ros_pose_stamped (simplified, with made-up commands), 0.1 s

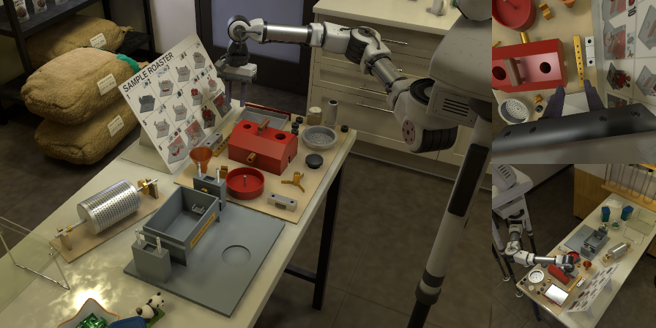R 817 -7 154, -4 16 -99, 98 19 -1, 36. Base. Camera 67 1081 947, 43 -66 -62, -84 -55 0
pose: {position: {x: 0.8165, y: -0.0067, z: 0.1539}, orientation: {x: -0.636, y: -0.767, z: -0.049, w: 0.067}}
gripper: {position: 0.0364}
base: {forward: 0.0000, left: 0.0000, turn_left: 0.000}

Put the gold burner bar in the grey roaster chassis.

pose: {position: {x: 0.8300, y: -0.0134, z: 0.1029}, orientation: {x: -0.662, y: -0.745, z: -0.059, w: 0.063}}
